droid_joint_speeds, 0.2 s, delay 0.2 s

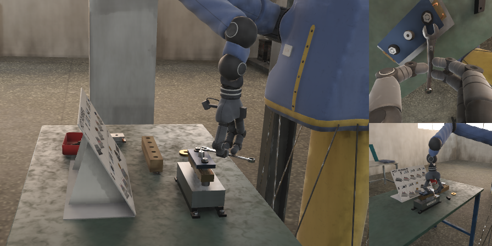R joints 109 -7 -107 103 -69 17 -18, 553 256 140, -5 -4 -100, -80 -60 7, 6, tips 0 -16 159, 15 12 161, -15 13 160. Torso joints 726. Base. Camera 1184 1356 604, -39 -88 -29, -92 39 5

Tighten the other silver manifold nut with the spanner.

[0.11, 0.01, 0.05, 0.02, -0.02, 0.10, -0.26, 1.00, 0.000, 0.000, 0.000, 0.000, 0.000, 0.000, 0.000, 0.000, 0.000, 0.000, 0.000, 0.000, 0.00]
